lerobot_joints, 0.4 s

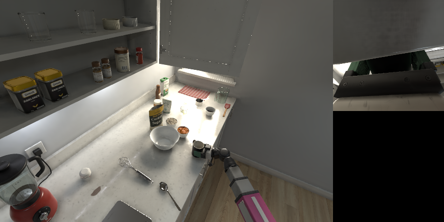R joints 48 97 65 55 70 -55 107, 560 -472 49, 98 7 -21, -7 100 0, 77. Camera 364 374 941, 40 -72 -57, -86 -51 4
{"j1.pos": 47.6, "j2.pos": 96.8, "j3.pos": 64.6, "j4.pos": 54.9, "j5.pos": 70.2, "j6.pos": -54.7, "j7.pos": 107.3, "grip.pos": 82}

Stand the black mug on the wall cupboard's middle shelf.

{"j1.pos": 47.2, "j2.pos": 99.2, "j3.pos": 66.6, "j4.pos": 57.0, "j5.pos": 68.4, "j6.pos": -55.2, "j7.pos": 110.3, "grip.pos": 71}
